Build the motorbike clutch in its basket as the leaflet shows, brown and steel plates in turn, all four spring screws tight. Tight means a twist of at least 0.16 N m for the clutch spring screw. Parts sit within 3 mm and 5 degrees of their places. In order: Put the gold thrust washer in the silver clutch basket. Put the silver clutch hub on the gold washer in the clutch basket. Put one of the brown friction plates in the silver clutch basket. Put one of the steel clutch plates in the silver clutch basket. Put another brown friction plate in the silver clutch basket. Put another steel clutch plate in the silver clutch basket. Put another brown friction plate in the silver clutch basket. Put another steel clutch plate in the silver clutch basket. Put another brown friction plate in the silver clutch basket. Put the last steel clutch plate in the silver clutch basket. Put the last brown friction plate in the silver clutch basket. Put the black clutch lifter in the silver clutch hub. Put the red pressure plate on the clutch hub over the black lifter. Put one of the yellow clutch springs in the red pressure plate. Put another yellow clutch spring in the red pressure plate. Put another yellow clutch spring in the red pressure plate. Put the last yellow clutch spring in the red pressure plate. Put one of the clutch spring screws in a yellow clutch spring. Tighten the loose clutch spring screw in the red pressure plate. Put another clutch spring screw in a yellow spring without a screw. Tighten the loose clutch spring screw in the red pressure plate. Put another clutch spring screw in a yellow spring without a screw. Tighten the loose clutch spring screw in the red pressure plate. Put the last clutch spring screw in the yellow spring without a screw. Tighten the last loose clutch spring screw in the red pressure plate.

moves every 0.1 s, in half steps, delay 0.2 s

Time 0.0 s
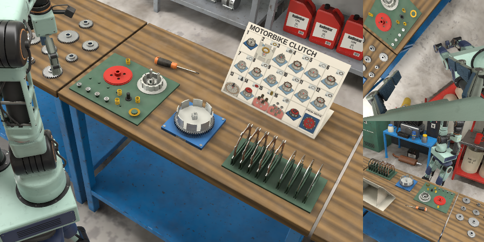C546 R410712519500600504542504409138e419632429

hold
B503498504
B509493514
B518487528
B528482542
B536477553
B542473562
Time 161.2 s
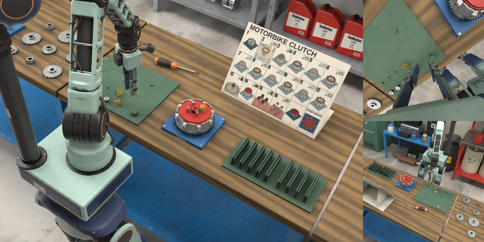C546 R462776561500600499552499414032e449641502

R467540508
R490538502
R498526500
R498512500
R498502500500500500500
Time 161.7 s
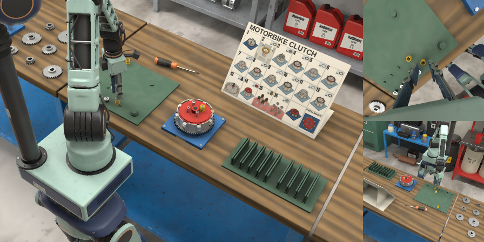C546 R451785564500600500546500411032e444645510

R500500500
hold
hold
R500512500
R498524500
R498528502
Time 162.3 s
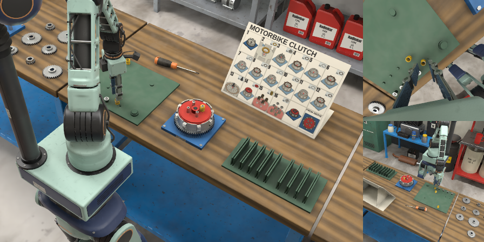C546 R451786564500600500546500411032e444646511

R500526500
R500514500
R500504500
hold
hold
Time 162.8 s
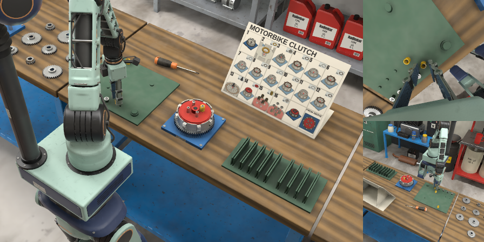C546 R450792564500600500546500411032e444649516

R500500500500500500481
hold
hold
hold
hold
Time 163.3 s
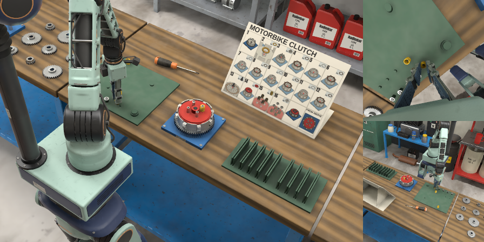C546 R450792564500600500546500411018e444649516

R500500500500500500493
R500500500500500500504
hold
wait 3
R500468500
R504436499
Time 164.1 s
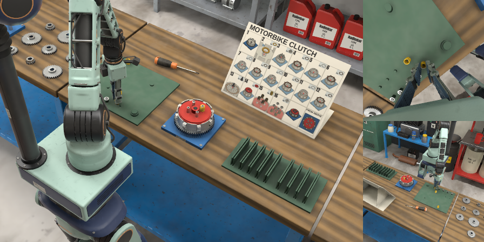C546 R450792564500600500546500411017e444649516

R517418495500494500500
R537424491500488500500
R566442485498484500500
R590464479498480500500
R602476479498478500500
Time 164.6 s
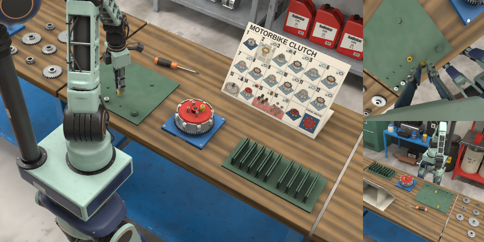C546 R456775563500600501551501414017e445642504

R603480476500480500500
R605480476500480500500
R603482476500480498500
R604482478500478498500
R603482476500478498500
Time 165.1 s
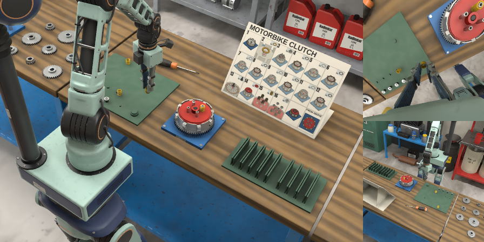C546 R487767556499600500568501427017e457639497

R605482476500480498500
R603482476500480498500
R602484479500482500500
R594490478500484500500
R564508486500490498500
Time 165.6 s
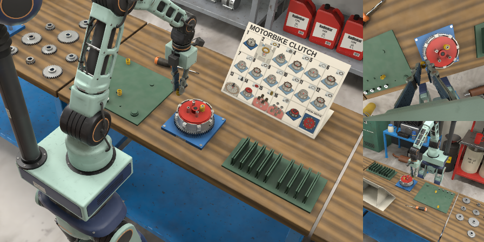C546 R513763550500600500580500441017e466641496

R529526492500496498500
R508524499
R502514500
hold
hold
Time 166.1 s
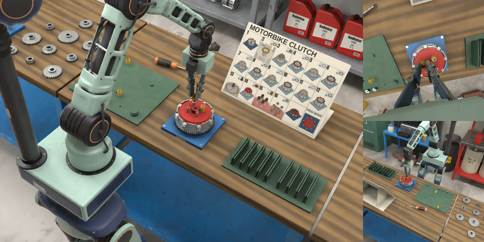C546 R525766547500600500584500446017e474644498

hold
R500502502
R500506502
R498510500
R498512500
R500512500
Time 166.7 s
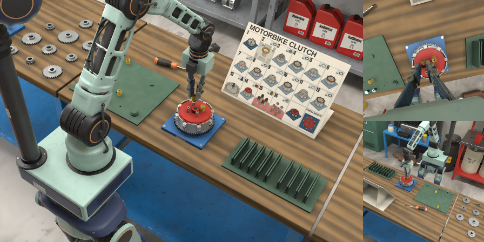C546 R525767547500600500584500446017e474644499

R500512500
R500510500
R500510500
R500510500
R500512500
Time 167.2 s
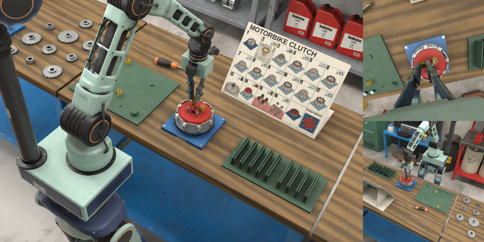C546 R525771547500600500584500446017e475646500

R500512498
R500512498
R500508500
hold
hold
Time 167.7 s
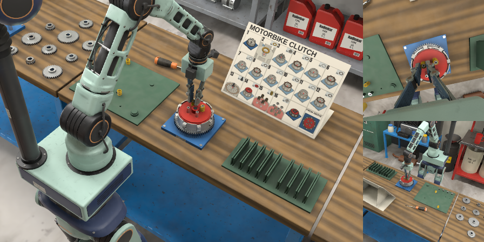C546 R525774547500600500584500446017e476647501

hold
R500500500500500500514
R500500500500500500508
hold
hold
hold
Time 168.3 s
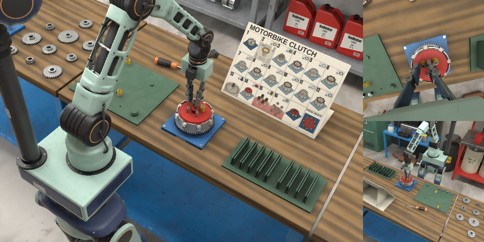C546 R525774547500600500584500446027e476647501

hold
R493472503500500500506
R477448508
R447462520
R418494532
R405512538
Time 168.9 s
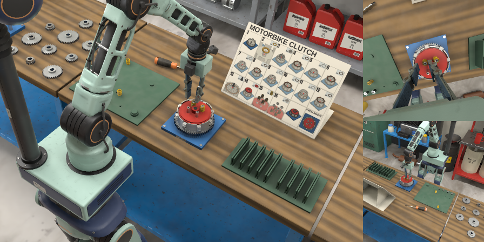C546 R522768548500600500584500446032e473644499

R403516537
R403514537
R403514539500500500500
R405516538
R405516538
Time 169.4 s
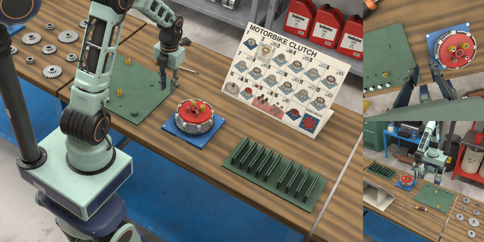C546 R497770558500600500584500446032e463642501

R405516538
R401516539
R403516539
R407516536
R415526532
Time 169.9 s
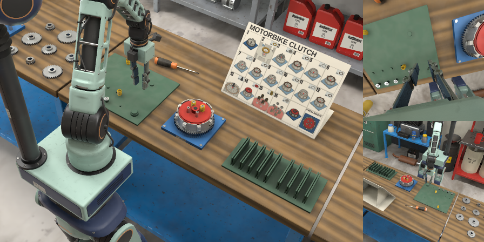C546 R471774568501600500584499446032e454644507

R432536527
R460542516
R485540507
R498526502
R500512500
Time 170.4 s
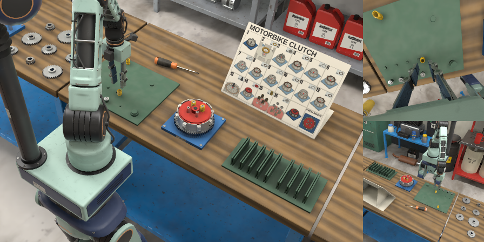C546 R451782576501600499584499446032e446649516

hold
hold
R502500500
hold
hold
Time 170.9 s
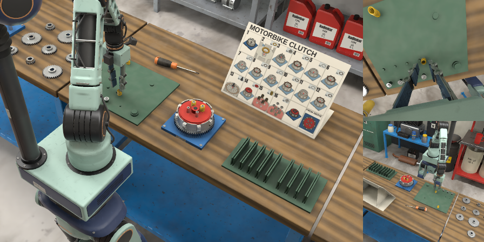C546 R450786576500600500584500446032e446651518

hold
R502512502
R505522503
R503526504
R500524502
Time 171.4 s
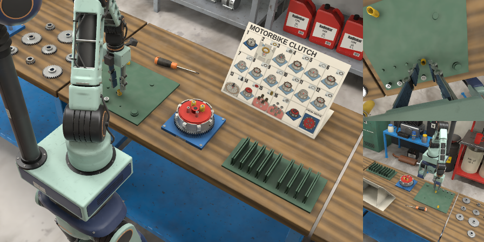C546 R451788577500600500584500446032e447651518

R500516500
hold
hold
hold
R500500500500500500481
hold
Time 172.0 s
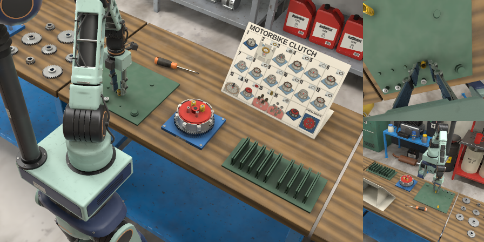C546 R451792577500600500584500446032e447654521

hold
hold
hold
hold
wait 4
R500500500500500500495
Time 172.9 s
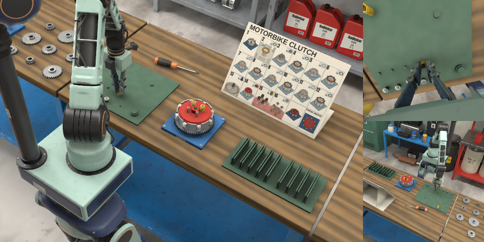C546 R451792577500600500584500446017e447654521

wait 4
R500468500
R502436500
R517420491
R535426481
R559446467
R581466454
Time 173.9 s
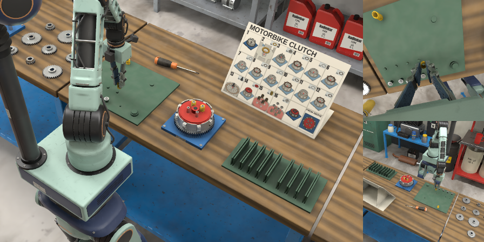C546 R453780576500600500584500446017e447648514

R592478448
R592482448
R590484448
R592484448
R594484448
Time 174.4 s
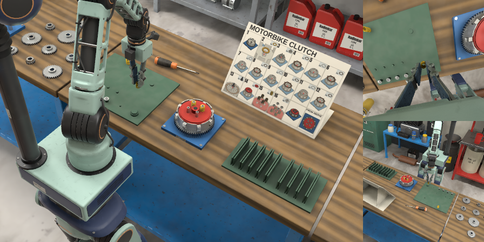C546 R474770564500600500584501446017e455641502

R594484448
R592484448
R590484450
R594482450
R594484448e521502492
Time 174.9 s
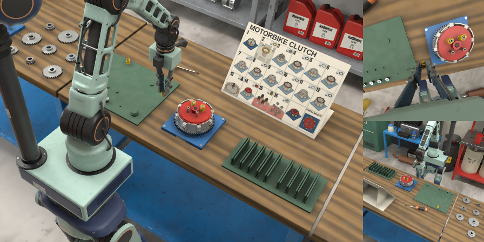C546 R499766550500600500584501446017e462639494

R592486448
R583492454
R555512469
R524528485
R507524497
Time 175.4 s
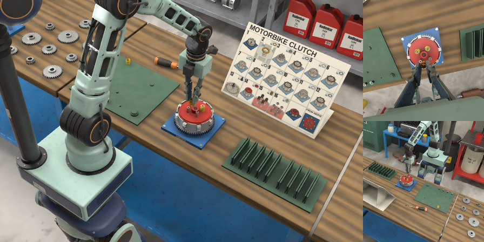C546 R524762536500600500584500446017e469640491

R502512500
hold
hold
hold
R500502500
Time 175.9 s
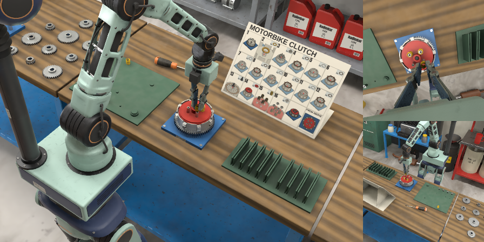C546 R528766534500600500584500446017e472642493

R500508500
R500512500
R500512500
R498510498
R498510498
R500512500
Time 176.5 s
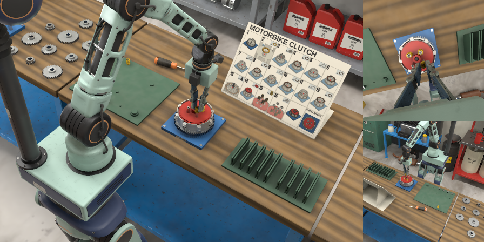C546 R528769534500600500584500446017e473642494

R500512500
R500510500
R500510500
R500510500
R500510500
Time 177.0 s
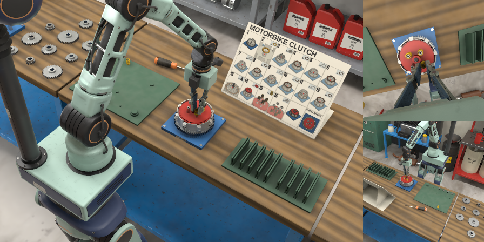C546 R527772534500600500584500446017e474643495

R500508500
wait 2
R500500500
hold
R500500500500500500515
R500500500500500500508
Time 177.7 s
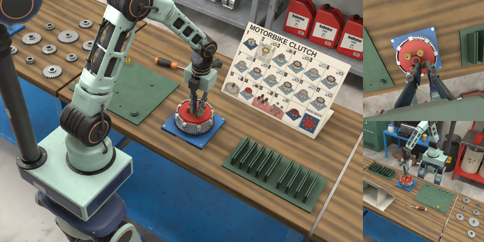C546 R527774534500600500584500446017e475644496

hold
hold
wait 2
R495472507500500500507
R485448519
R464460545
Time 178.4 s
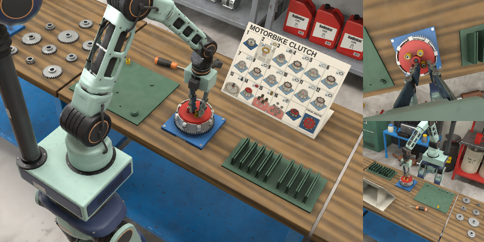C546 R527773534500600500584500446025e474643495

R444490572
R436508583
R434510584
R436510581
R434512584
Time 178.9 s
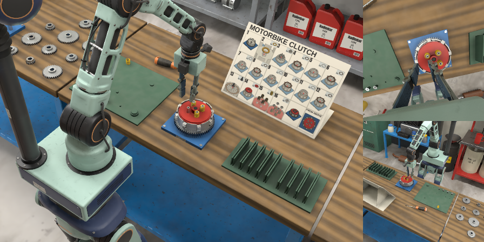C546 R516767548500600500584500446032e469643498

R435512586
R434510584
R432510584
R434512584
R436512583
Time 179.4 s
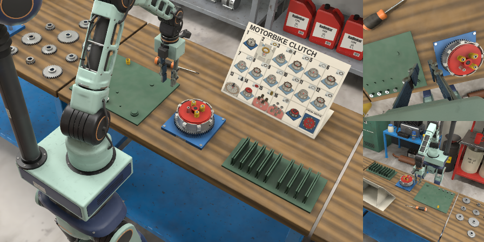C546 R498770571500600499584499446032e463648510

R436510583
R434510584
R436510581
R435512586
R434512584
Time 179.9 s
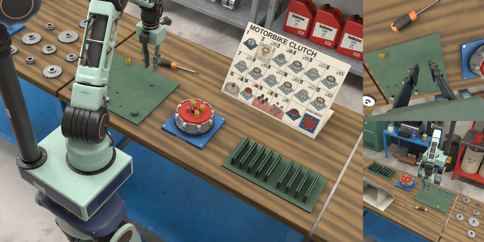C546 R478773596500600499584499446032e456659526

R434512584
R436512583
R443522574
R453534562
R470540536
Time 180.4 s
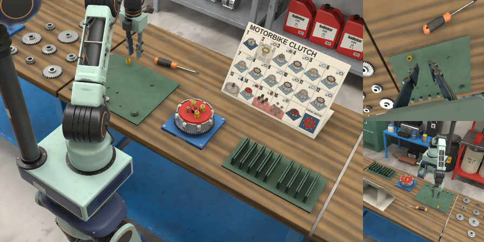C546 R462776617500600499584499446032e450673538

R490540514
R498526502
R500514500
hold
hold
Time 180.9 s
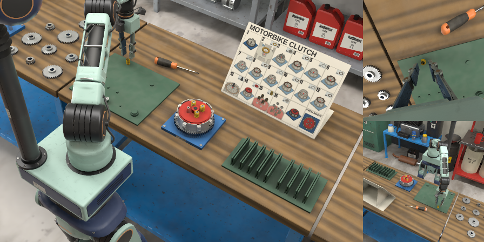C546 R455785626500600499584500445032e447685544

hold
hold
R500510500
R500522500
R498528500
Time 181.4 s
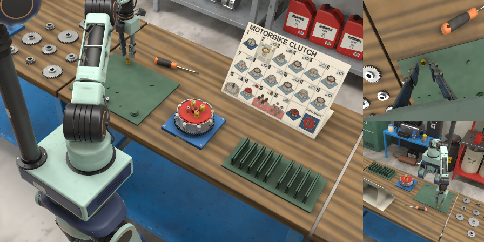C546 R455786626500600500584500446032e447685544

R498526500
R500516500
hold
hold
hold
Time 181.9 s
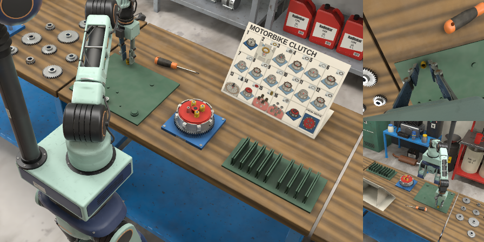C546 R455792626500600500584500446032e447688545

R500500500500500500480
hold
hold
hold
hold
hold
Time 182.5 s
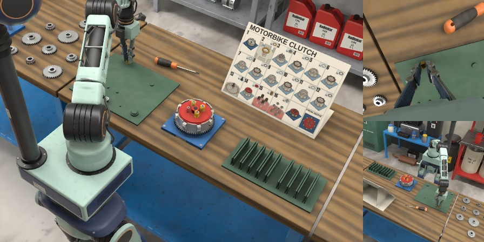C546 R455792626500600500584500446018e447688545

R500500500500500500493
R500500500500500500504
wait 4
R500468502
R502438500
R510422486
R523424469
R539444448
